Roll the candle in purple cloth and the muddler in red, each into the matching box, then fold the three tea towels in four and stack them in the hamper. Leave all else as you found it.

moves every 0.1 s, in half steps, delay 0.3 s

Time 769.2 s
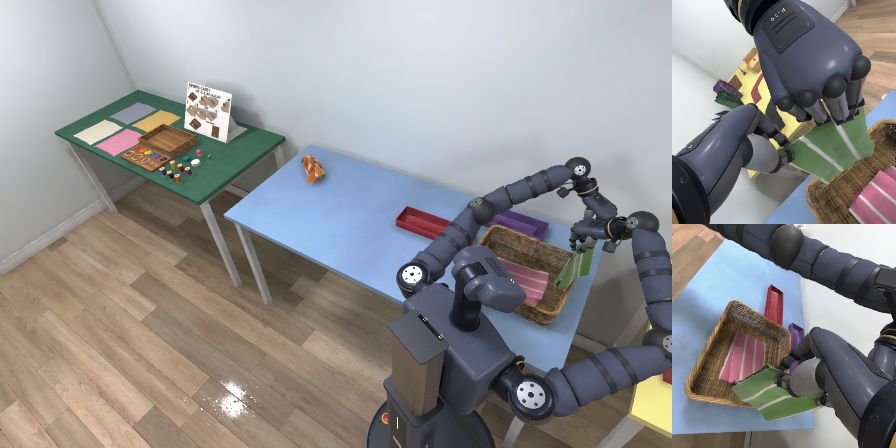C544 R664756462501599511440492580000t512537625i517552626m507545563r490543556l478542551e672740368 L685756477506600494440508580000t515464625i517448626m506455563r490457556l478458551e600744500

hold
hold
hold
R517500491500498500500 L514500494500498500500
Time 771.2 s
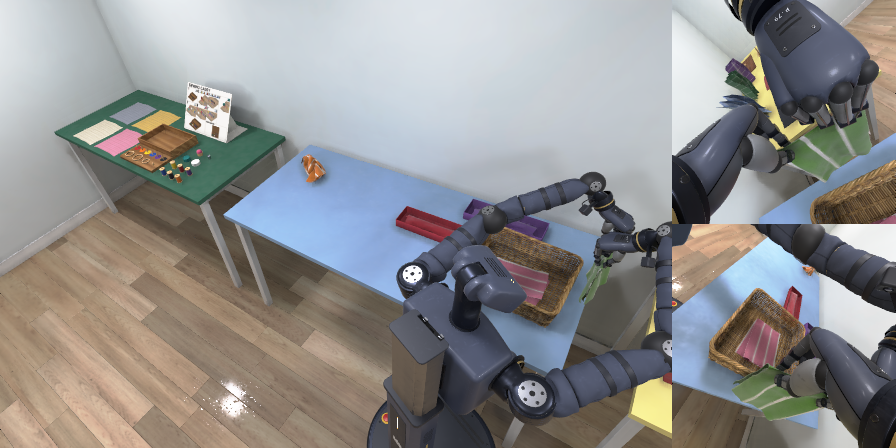C544 R682766452502600508425496566000t513537625i516552626m507545563r490543556l478542551e674747368 L698766471507600494425509565000t515464625i517448626m506455563r490457556l478458551e606746492

R487524507 L478524512500496500500
R479516516497500497500 L474516519
R471514522e497496509 L467512526501500501500
R460510531e495492514 L460510531
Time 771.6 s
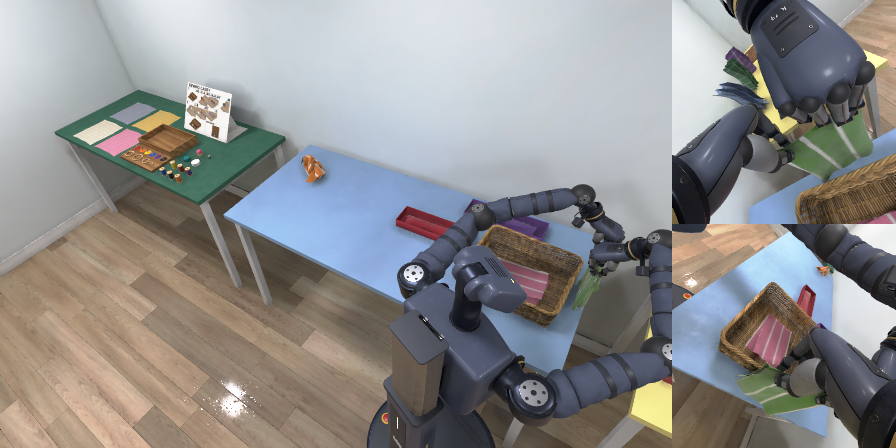C544 R681776452504600505420500560000t513537625i517552626m507545563r490543556l478542551e675752368 L695776472507600495421508561000t515464625i517448626m506455563r490457556l478458551e601753502

R453508535500500497500 L455510535
R448508539 L453508538500500503500
R447508541499500499500 L451506539e458502535
R447508541499500499500 L451508536e453502535
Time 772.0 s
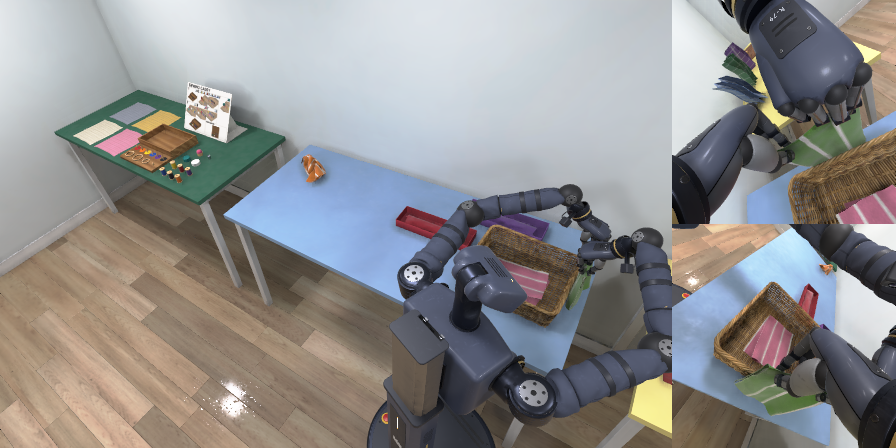C544 R674779458506600504421502561000t513537625i517552626m507545563r490543556l478542551e674751370 L688779478507600496421508560000t515464625i517448626m506455563r490457556l478458551e594755510

R448508539 L451510536501500501500
R453512535499500499500 L455512535
R455514532499500499500 L461512532500502503500
R461516529500500497500 L464516529501502504500
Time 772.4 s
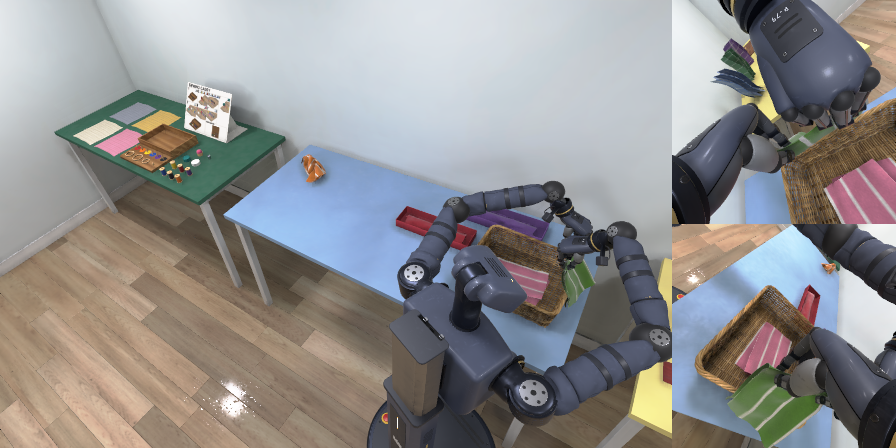C544 R663781466507600503421504561000t513537625i517552626m507545563r490543556l478542551e672751377 L678781486506600496420507560000t515464625i517448626m506455563r490457556l478458551e584756518

R467518526500500497500e491498521 L467518526
R468520525499500499500e489498523 L468520525
R469520523499500499500 L469522523501500501500
R471522522499500499500 L471524522501500504500
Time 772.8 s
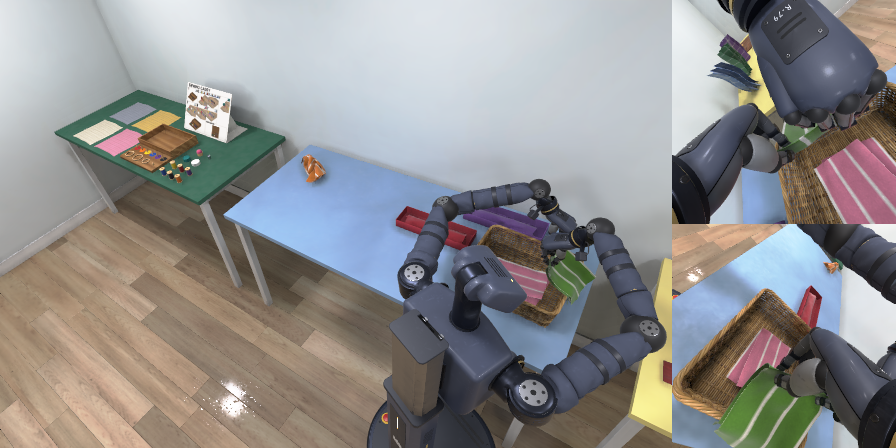C544 R654784473509600502421506560000t513537625i516552626m507545563r490543556l478542551e670751383 L669784493504600497421505561000t515464625i517448626m506455563r490457556l478458551e576759523

R472524520500500497500 L474524522
R474526519500500497500 L475524520503500503500
R474524519499500499500 L475524517e471504510
R475524517499500499500 L476524516
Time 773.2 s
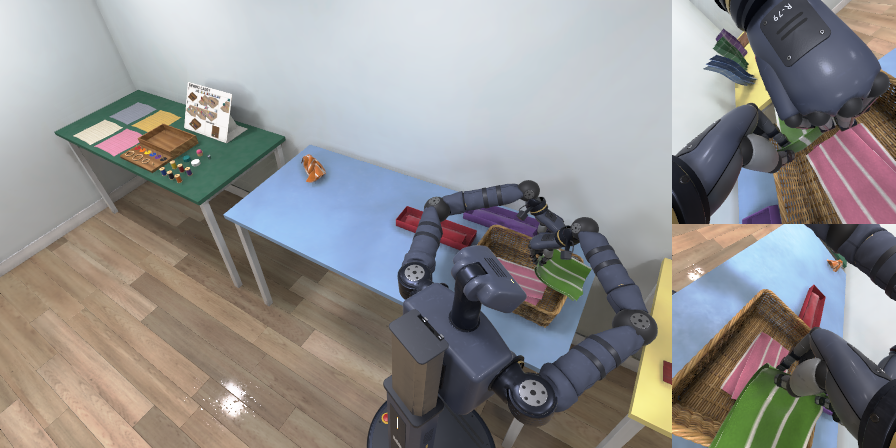C544 R648789479510599501421508560000t513537625i517552626m507545563r490543556l478542551e668751388 L663789498502600498421503561000t515464625i517448626m506455563r490457556l478458551e570762527

R478522517 L479522516500500503500
R480522515499500499500 L482522516
R485520513 L485518513501500501500
R490512507 L490510507
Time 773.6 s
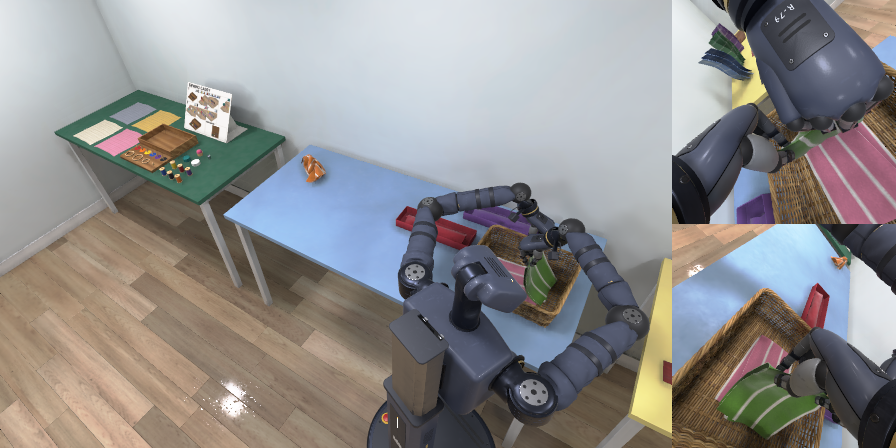C544 R642794483512599500421510560000t513536625i517552626m507545563r490543556l478542551e666753393 L657794502502600499420502561000t515464625i517448626m506455563r490457556l478458551e564764529

hold
L500500500
hold
hold
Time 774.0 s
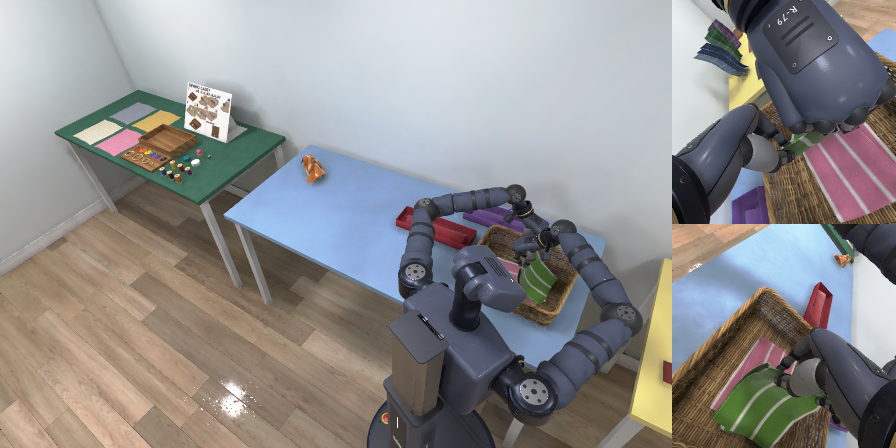C544 R639798485512599499421511560000t513536625i517552626m507545563r490543556l478542551e665755396 L655797505500600500420500561000t515464625i517448626m506455563r490457556l478458551e561765530

hold
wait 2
R496508501 L496506501
R492516506500500497500 L493516504501500501500
R489522509 L489524509
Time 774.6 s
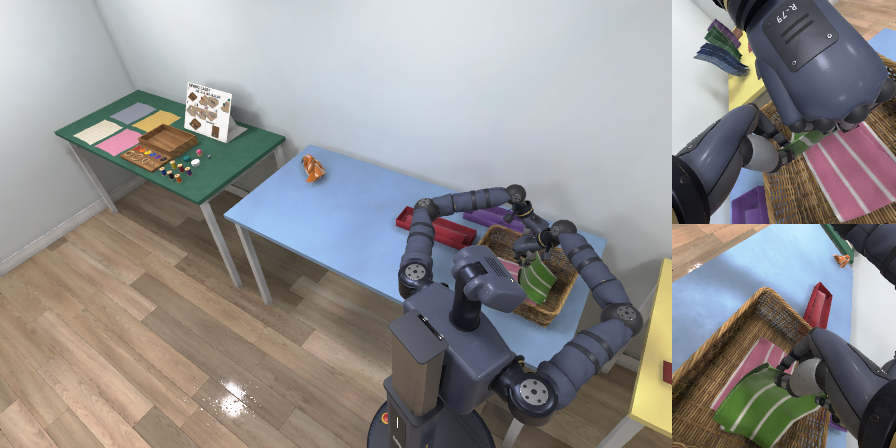C544 R640797485512599499421510560000t513536625i517552626m507545563r490543556l478542551e665755396 L655797505500600500420500561000t515464625i517448626m506455563r490457556l478458551e561765530

R485526510499500499500e493504510 L487526510501500501500
R483530512497500497500e489504517 L485530510500500503500
R482532513e490510516 L483532512500500503500
R482536513500500497500e490510519 L480534515501500501500
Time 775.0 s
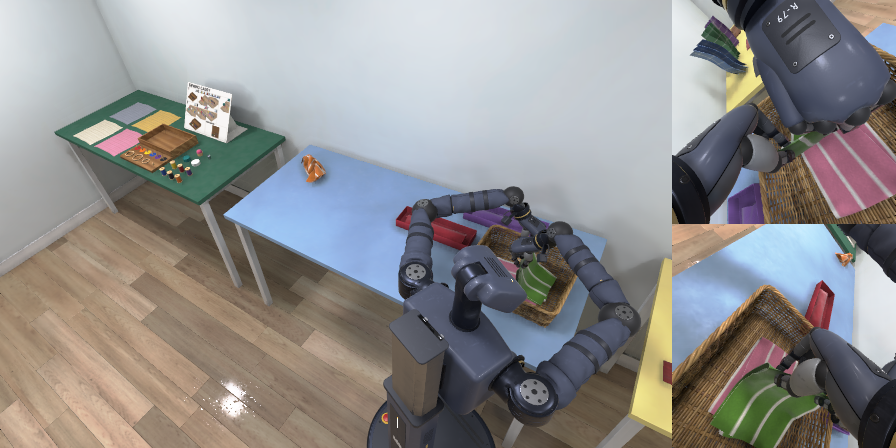C544 R638801486513599499421511560000t513536625i517552626m507545563r490543556l478542551e664756397 L653801506500600501420499561000t515464625i517448626m506455563r490457556l478458551e559767531

R479536513499498496500e489514517 L479536516503500503500
R478536515e486514523 L478538515
R476536516497500497500 L479536516
R478536517 L479536516501500501500
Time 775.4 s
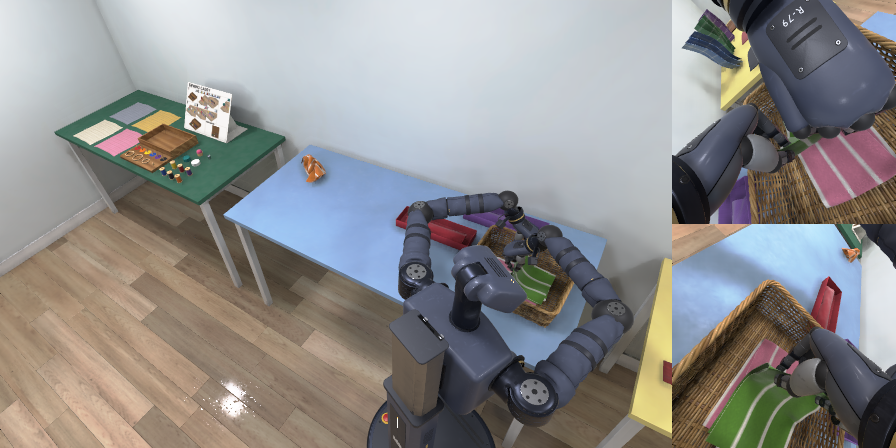C544 R634808489515599498421514560000t513536625i517552626m507545563r490543556l478542551e662757400 L649808509498600502421497561000t515464625i517448626m506455563r490457556l478458551e555769531

R476534519500500497500e485528522 L478534517501500504500
R478534515499500496500e485534522 L478534515501500504500
R479530513 L479532513503500503500
R480526515497500497500 L480526515503500503500
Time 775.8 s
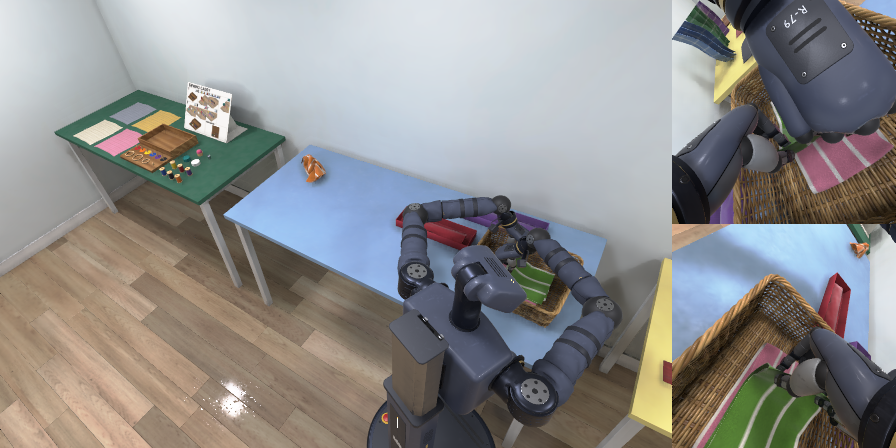C544 R629816493517598496421516559000t513536625i517552626m507545563r490543556l478542551e659761405 L645816513496600503420496560000t515464625i517448626m506455563r490457556l478458551e551772532

R480524515 L482524513503500503500
R483520512500500497500 L486520512503500503500
R487516507500500497500 L489514509
R493508504e493510507 L493508504
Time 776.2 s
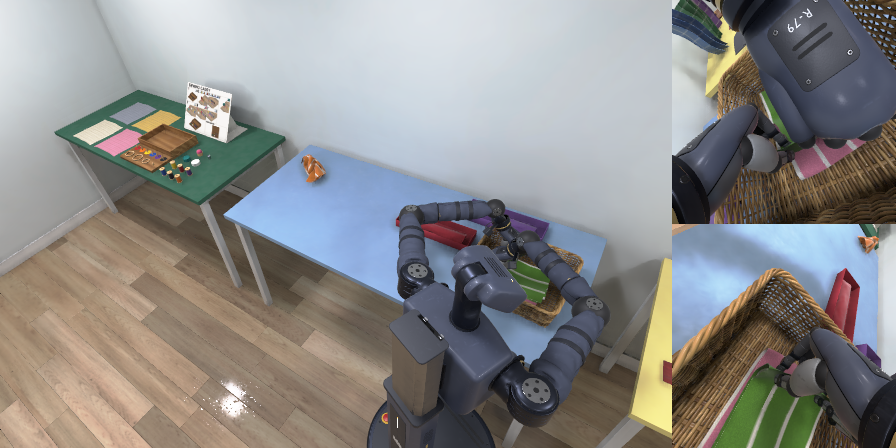C544 R625823496520598494422519559000t513536625i517552626m507545563r490543556l478542551e655766410 L640823516494600504421493560000t515464625i517448626m506455563r490457556l478458551e547774532

Re499508501
R500500500
L501498499
hold
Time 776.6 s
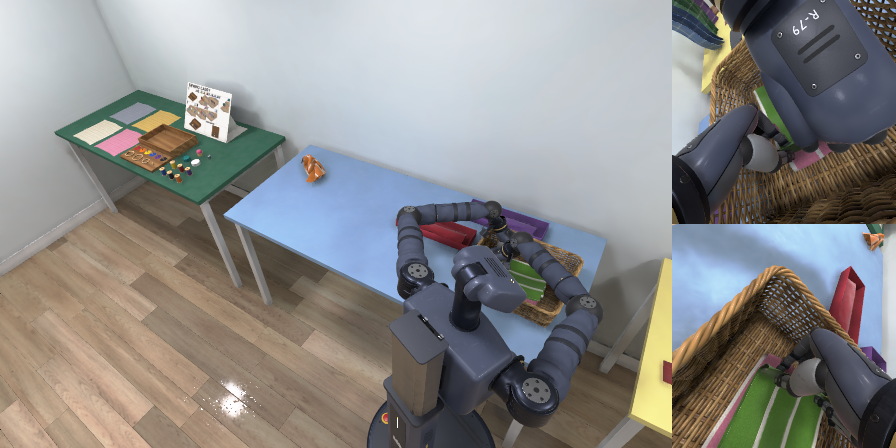C544 R623825498521598493422521559000t513536625i517552626m507545563r490543556l478542551e653768413 L638826518493600505421491560000t515464625i517448626m506455563r490457556l478458551e545775533

hold
Rt503511496i502490496m500500501r500499500l500500501 Lt502488496i502510496m500500501r500500501
Rt502502498i500501499m500499505r500499502 Lt501498498i500499499m500501505r500502503l501501503
Rt502491499i499513500m499501507r500499505l500499504 Lt500508499i498483501m500501509r500501505l501503505
Rt502487500i498517500m499499509r500498508l501498505 Lt500511499i498478501m500499507r500501505l500502504
Rt501487501i498516500m500499506 Lt500511500i498481499m500500506
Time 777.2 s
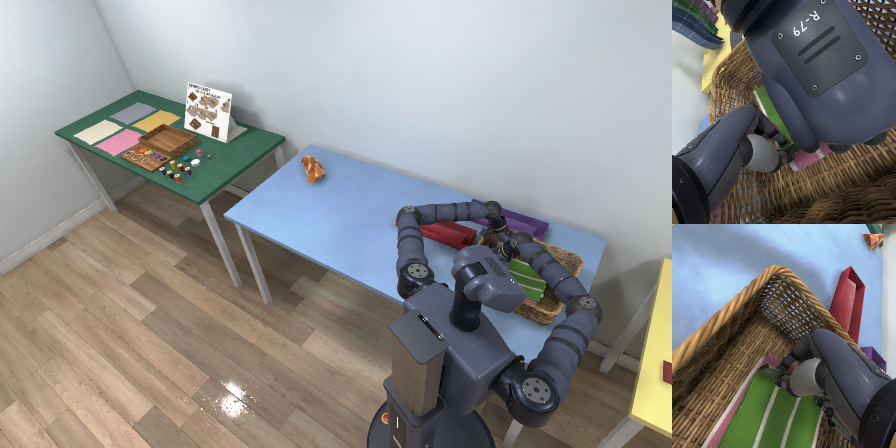C544 R623825498521598494422521559000t513536625i517552626m507545563r490543556l478542551e653768413 L638826517493600505421491560000t515464625i517449626m506455563r490457556l478458551e545775533

Rt500494500i499508500m500499504r500499504 Li499493498m500500502r500500502l500500502
Rt500498500r500500502l500500502 Li500500499m500500502r500500502
Rm500500501 Lm500500501r500500502
Rr500500501l500500502 Lr500500502l500500502
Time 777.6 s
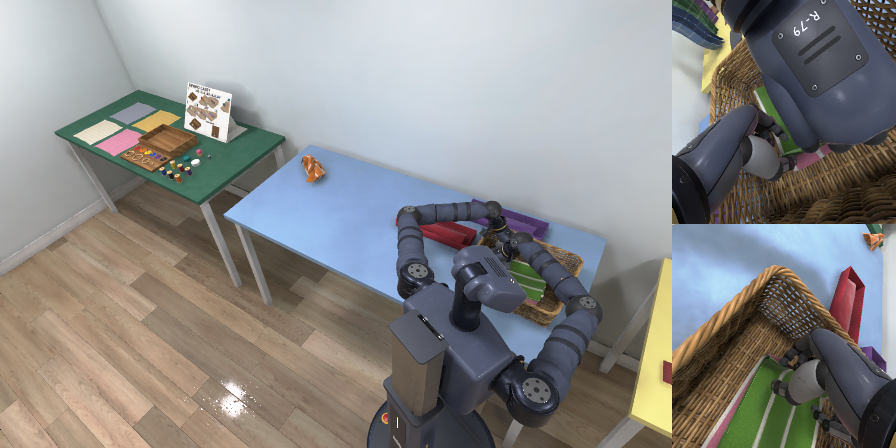C544 R623825498521598494422521559016t515525624i515568625m506544573r490541564l478540556e653768413 L638826517493600505421491560017t515474624i515430626m506455572r490459562l478461556e545775533

Lr500500502
hold
Lr500501501l501500501
Rl501499501 Lr500501501
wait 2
R499484499500502500500 L500484500
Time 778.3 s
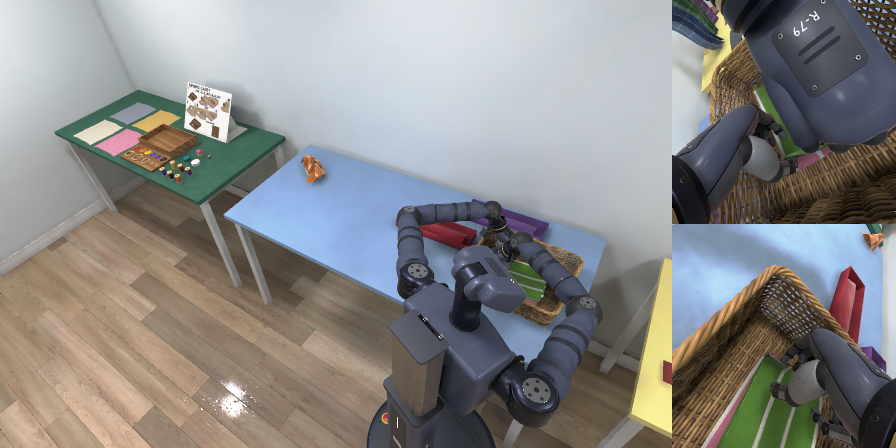C544 R623825498521598494422521559019t515523624i515570625m506544574r490540566l479539559e653768413 L638826517493600505421491560019t515477624i515430625m506456574r490460566l479461560e545775533

R499468499501502501500 L501468499500502500500
R500456500501504501500 L501456499e504476501
R500452500500504503500 L503452497501504501500e507474501
R500456500501504504500 L503454500
R500464500 L501464499500504500500
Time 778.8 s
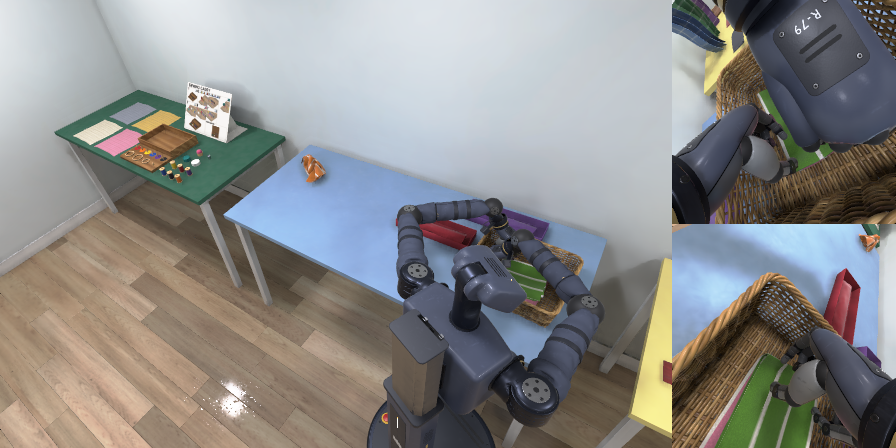C544 R623821498520598494422520560019t515523624i515570625m506544574r490540566l479539560e653767412 L638821517493600505421491561019t515477624i515430625m506456574r490460566l479461560e546774533

R500478500501502501500 L501478499
R499492499
hold
L500500500
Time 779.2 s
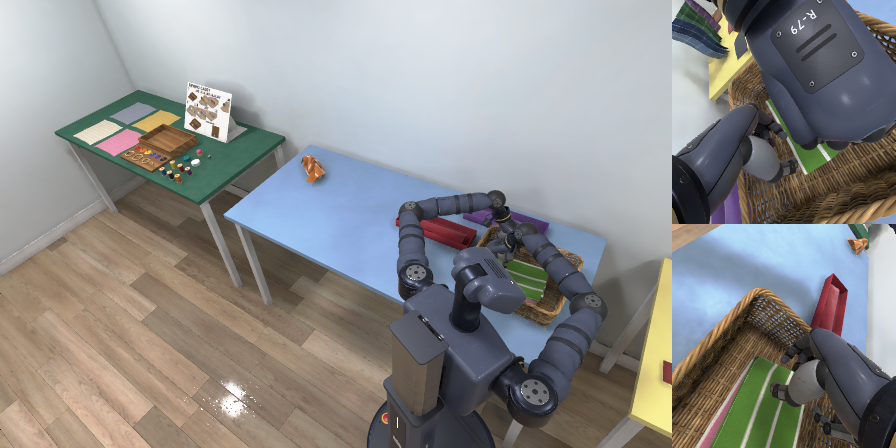C544 R623813498518598494424518562019t515523624i515570625m506544574r490540566l479539560e654763412 L639812517493600506423491563019t515477624i515430625m506456574r490460566l479461560e547770533

R501498499t500496500i500504500 L500496500t500505500i500495500e500488500
R501480493501506501500t500492500i500508500 L494480500500496500500t500508500i500492500
R503462489501512504500 L489462500499492499500
R504450484501514504500 L484450502497490497500
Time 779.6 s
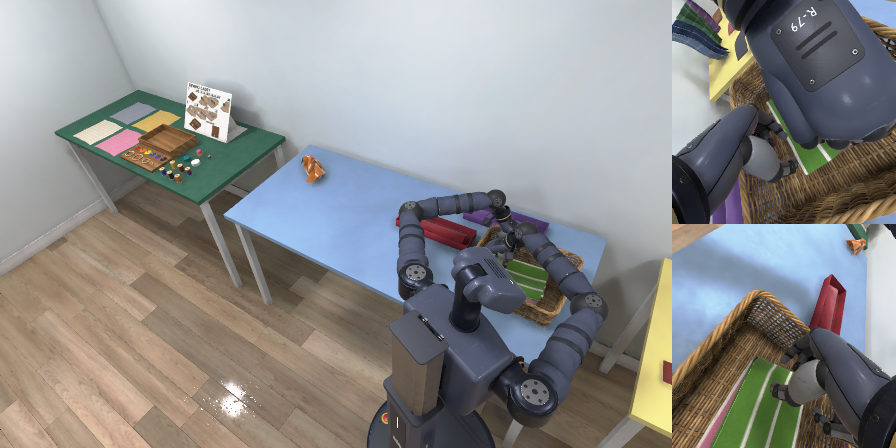C544 R622812498518598495424517562019t515523624i515570625m506544574r490540566l479539560e654763411 L639812517493600506423491563019t515477624i515430625m506456574r490460566l479461560e547770533

R505446483503516506500 L484444502497488497500
R507450481504518507500 L484452502499488499500
R509460479503520506500e521474470 L484460502499488499500
R514472477501522504500e519470469 L486472503499486499500
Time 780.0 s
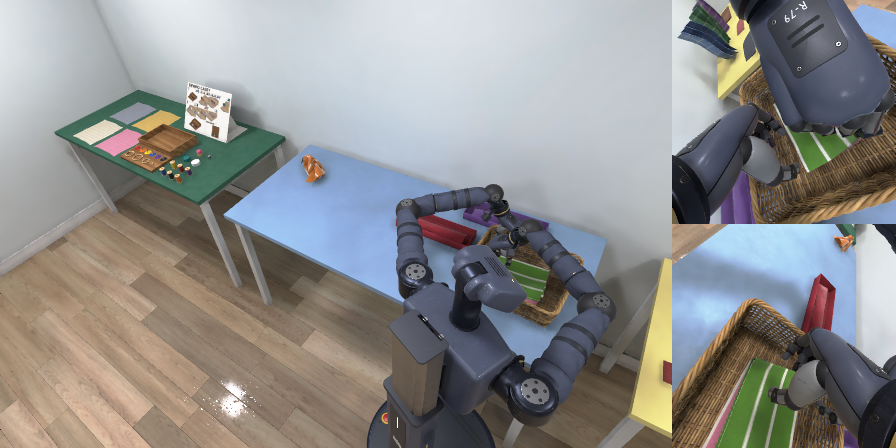C544 R623804495515599494429515569030t515516624i515578625m506544574r490540566l479539560e656759408 L636804518494600504419493558031t515484624i515422625m506456574r490460566l479461560e544766533

R514480477503526503500e522476463 L486480503500486497500
R515484476503528503500e521480464 L486484506500486497500
R518486473503528503500e519478463 L486484506499486499500
R521486473501530501500 L486484503499486499500
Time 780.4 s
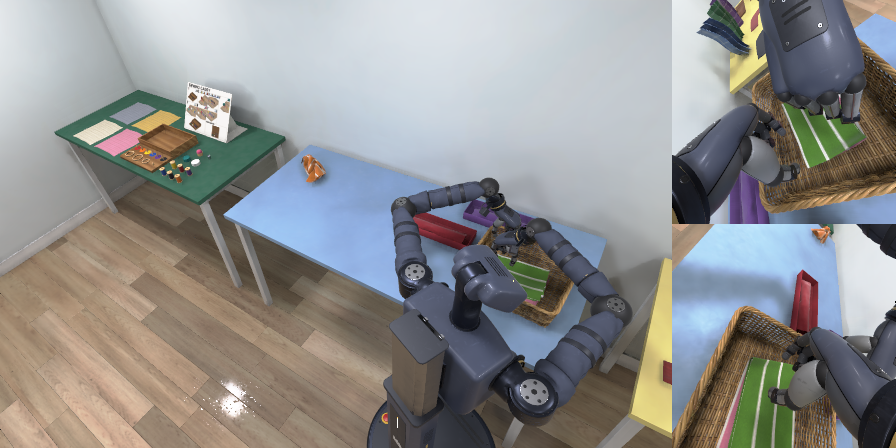C544 R625796491511599495440511580031t515515624i515578625m506544574r490540566l479539560e661753402 L633796518495600503414495550031t515485624i515422625m506456574r490460566l479461560e540764533

R522484471501532501500 L486486503500486500500
R523486470503532503500 L486486506500486500500
R528488468504532501500 L485488505499484499500
R530488468503532500500 L486488506500484497500
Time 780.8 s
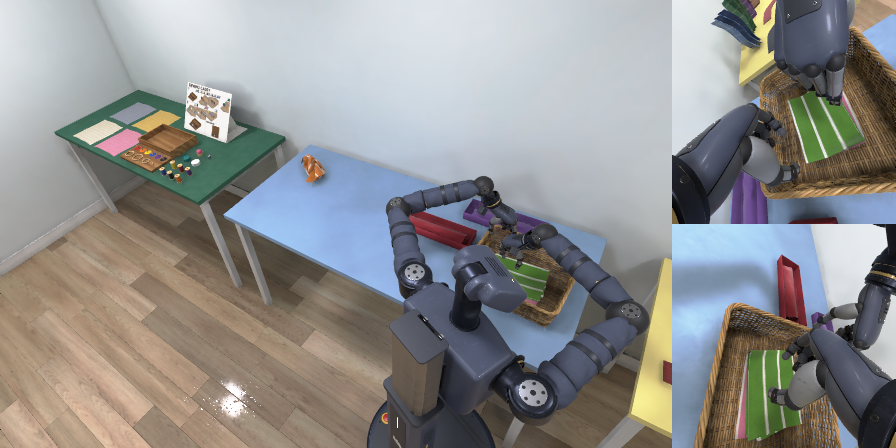C544 R629793485508600495459508591031t515515624i515578625m506544574r490540566l479539560e665748393 L630793519496600502409496541031t515485624i515422625m506456574r490460566l479461560e535763533

R530488468501532501500 L487490504501484499500
R533490468501532501500 L487490504500484500500
R536492468503532503500e506476459 L487492504500486500500
R536492468503532503500 L489492503499486499500
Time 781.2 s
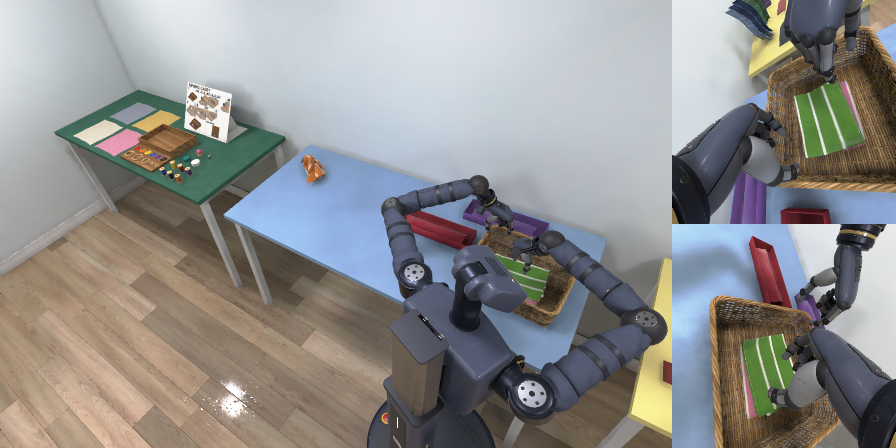C544 R635790478506600495482505598031t515515624i515578625m506544574r490540566l479539560e668743384 L627790520498600501405497530031t515485624i515422625m506456574r490460566l479461560e531763533

R536492468501532501500 L489494503499484499500
R538494467501532501500 L489494503500484500500
R540496469501530501500 L492494503501486499500
R540496469501528501500 L494496503501488499500
